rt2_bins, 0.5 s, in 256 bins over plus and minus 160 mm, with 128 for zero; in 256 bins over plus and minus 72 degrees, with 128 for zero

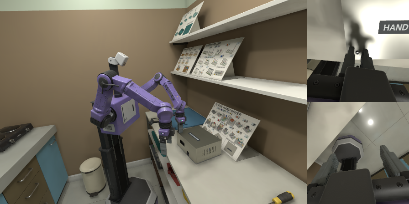R 500 -251 213, 0 0 -100, -1 -100 0, 94. L 514 73 135, 0 0 -100, 50 -87 0, 17. Base. Camera 702 -876 682, -36 88 -30, 93 36 -8

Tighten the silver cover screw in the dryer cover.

0 128 128 128 128 128 128 0 128 128 127 128 128 111 255 128 128 128
